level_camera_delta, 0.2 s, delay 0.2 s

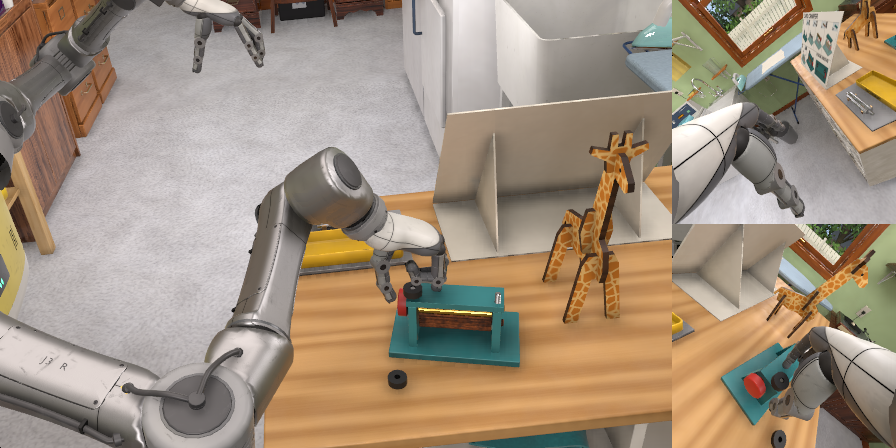R 57 647 800, 1 100 1, 98 -2 18, 33, tips 13 17 134, 16 85 135, 7 47 80, -11 44 71. L -256 492 1343, 0 100 0, -98 0 -17, 104, tips 9 10 133, 25 -112 135, 6 -113 135, -11 -113 131. Camera 758, -5 55 83, 100 8 0

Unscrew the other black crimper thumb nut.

R501500501499537500501t500500500i501500500m500500500r500500500 L500500500500500500500
